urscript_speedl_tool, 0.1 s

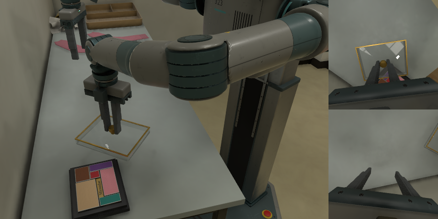R -322 450 1027, 1 100 0, -13 0 -99, 90. L -158 560 692, 0 100 0, 91 0 -41, 25. Base. Camera 1465, 0 58 82, 100 0 0

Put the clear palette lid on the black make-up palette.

speedl(in_tool([0.000, 0.000, 0.000, 0.00, 0.00, 0.00]), a=5) # right
rq_move(76) # right
speedl(in_tool([-0.076, 0.018, 0.005, -0.06, -0.06, 0.43]), a=5) # left
rq_move(254) # left
set_base([0.000, 0.000, 0.00])
